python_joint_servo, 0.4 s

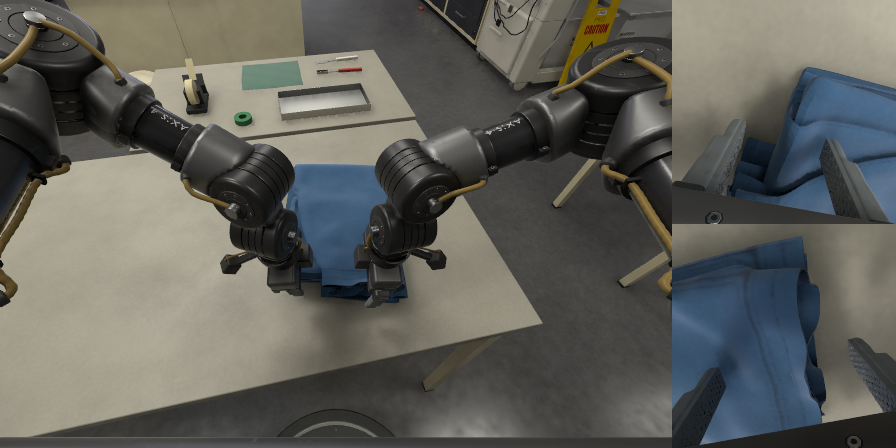R joints 94 12 -111 122 -66 -17 104, 423 -65 81, 16 13 -98, -99 -4 -16, 100. L joints 100 10 -120 123 -59 -19 110, 428 77 79, 20 -11 -97, 98 4 20, 62. Torso joints 738. Base. Head 0 52. Camera 126 0 627, 62 0 -79, 0 -100 0
right.servo_j([1.646, 0.212, -1.931, 2.122, -1.156, -0.304, 1.811])
right.gripper.move(0.100)
left.servo_j([1.747, 0.168, -2.094, 2.149, -1.021, -0.336, 1.926])
left.gripper.move(0.062)
torso.move(0.738)
base.move(0.000, 0.000, 0.000)
head.move(0.000, 0.906)

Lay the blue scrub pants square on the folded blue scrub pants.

right.servo_j([1.661, 0.198, -1.925, 2.181, -1.180, -0.301, 1.885])
left.servo_j([1.764, 0.168, -2.080, 2.183, -1.032, -0.315, 1.960])
